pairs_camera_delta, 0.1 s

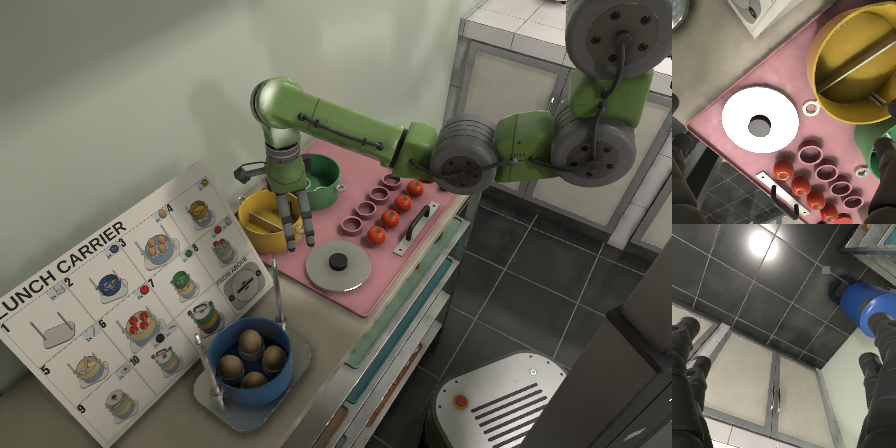R 754 -333 1237, 0 70 72, -100 -4 4, 126, tips 18 -74 147, 18 74 147, -18 74 147, -18 -74 147. L -91 -19 1002, 1 70 72, -30 -68 67, 126, tips 18 86 139, 18 -86 139, -18 -86 139, -18 86 139. Base. Camera 859, 0 -69 -72

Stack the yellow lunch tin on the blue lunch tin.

R: position x=+0 y=+0 z=+0 index index_x=+0 index_y=+0 index_z=+0 middle middle_x=+0 middle_y=+0 middle_z=+0 ring ring_x=+0 ring_y=+0 ring_z=+0 | L: position x=-27 y=-19 z=+48 rotation rx=+0.4 ry=+2.1 rz=+2.8 thumb thumb_x=+0 thumb_y=+0 thumb_z=+0 index index_x=+0 index_y=+0 index_z=+0 middle middle_x=+0 middle_y=+0 middle_z=+0 ring ring_x=+0 ring_y=+0 ring_z=+0 | base forward=+0 left=+0 turn_left=+0.0
